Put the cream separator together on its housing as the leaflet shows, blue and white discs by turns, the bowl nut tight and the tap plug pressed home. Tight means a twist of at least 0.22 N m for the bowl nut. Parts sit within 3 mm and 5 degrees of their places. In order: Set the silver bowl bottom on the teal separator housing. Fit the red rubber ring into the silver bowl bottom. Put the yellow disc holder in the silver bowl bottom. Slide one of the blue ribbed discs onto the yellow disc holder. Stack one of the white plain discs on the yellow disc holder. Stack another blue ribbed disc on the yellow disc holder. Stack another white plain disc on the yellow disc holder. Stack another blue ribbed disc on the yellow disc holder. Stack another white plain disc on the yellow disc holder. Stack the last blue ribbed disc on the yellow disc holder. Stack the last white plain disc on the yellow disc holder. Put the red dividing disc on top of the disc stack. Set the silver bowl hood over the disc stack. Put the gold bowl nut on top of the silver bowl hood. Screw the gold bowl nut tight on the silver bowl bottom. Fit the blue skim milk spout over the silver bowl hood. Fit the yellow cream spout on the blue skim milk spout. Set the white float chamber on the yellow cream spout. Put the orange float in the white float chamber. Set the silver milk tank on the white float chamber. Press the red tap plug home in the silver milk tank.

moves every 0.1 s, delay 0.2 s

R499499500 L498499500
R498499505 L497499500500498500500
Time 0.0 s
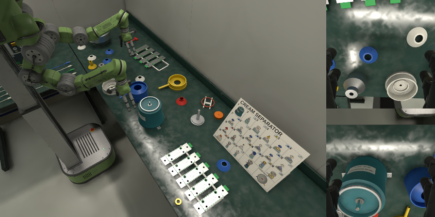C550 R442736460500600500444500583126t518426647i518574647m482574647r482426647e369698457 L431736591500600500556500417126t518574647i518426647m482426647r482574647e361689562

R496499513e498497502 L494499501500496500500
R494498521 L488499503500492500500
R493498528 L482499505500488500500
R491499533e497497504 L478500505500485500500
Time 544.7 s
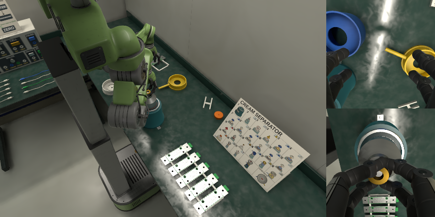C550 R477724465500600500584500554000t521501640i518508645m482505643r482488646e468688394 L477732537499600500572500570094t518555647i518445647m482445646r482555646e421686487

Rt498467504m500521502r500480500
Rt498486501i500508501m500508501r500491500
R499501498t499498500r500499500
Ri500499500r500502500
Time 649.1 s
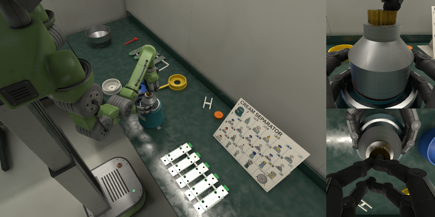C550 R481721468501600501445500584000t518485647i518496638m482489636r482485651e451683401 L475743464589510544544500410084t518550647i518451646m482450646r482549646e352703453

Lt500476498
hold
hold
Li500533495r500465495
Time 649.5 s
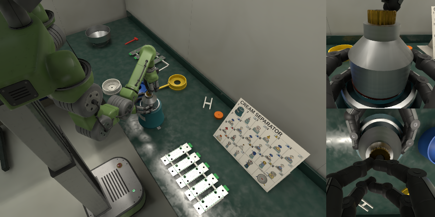C550 R481721468501600501446500584000t518484647i518496638m482488635r482482652e451683401 L475743464589510543544500410085t518552646i518451646m482448646r482551646e352703453

Rm500493499
hold
hold
hold
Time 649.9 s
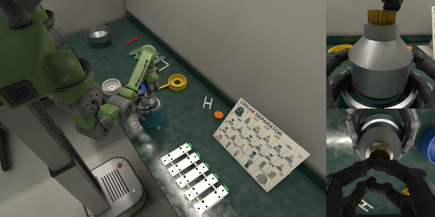C550 R481721468501600501446500584000t518485647i518495638m482489636r482484651e451683401 L475743464589510544544500410082t518550646i518452646m482449646r482549646e352703453

hold
hold
hold
hold
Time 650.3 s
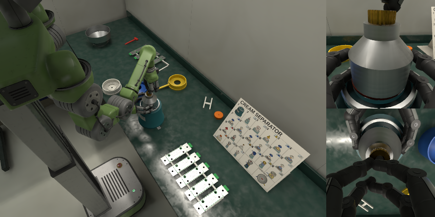C550 R481721468500600501446500584000t518484647i518496638m482489636r482483652e451683401 L475743464589510544544500410086t518551646i518450645m482449646r482550646e352703453

hold
hold
hold
Li500534495r500464494
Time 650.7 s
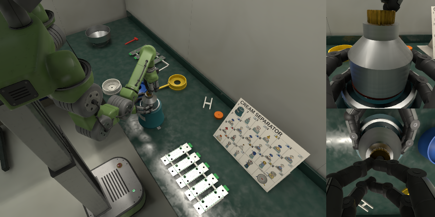C550 R481721468500600501446500584000t518484647i518495638m482489636r482483652e451683401 L475743464589510544544500410085t517551646i518450646m482449646r482551646e352703453

L504498500i500532496m500533496r500465495
Rm500492497 Lm500533495r500466495
hold
hold
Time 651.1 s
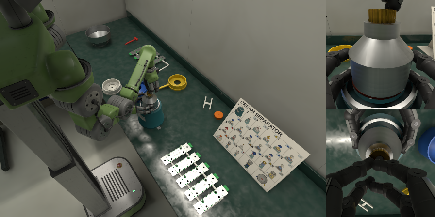C550 R481721468501600501446500584000t518484647i518496638m482489637r482483652e451683401 L475743464589510544544500410086t517551646i518449646m482449646r482551646e352703453

Li500537495m500537495
Rm500492498
hold
hold
